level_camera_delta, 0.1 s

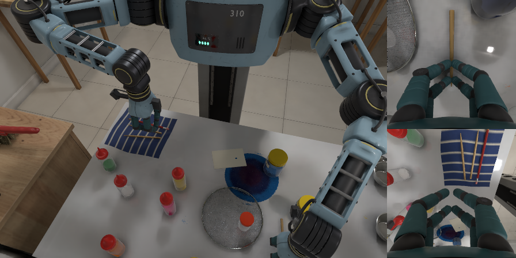R -158 585 450, 0 100 0, 28 0 96, 6, tips 19 -11 131, 19 11 131, -19 7 130, -19 -7 130. L 214 720 113, 0 100 1, 99 0 -16, 0, tips 19 7 131, 19 -7 131, -19 -7 131, -19 7 131. Base. Camera 735, -3 80 59, 100 4 0

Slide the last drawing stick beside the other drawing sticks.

R500500500500500500500i500501500m500499499r500501500 L499501495499499500500t500499500i500502500m500501500r500499500 B500500500
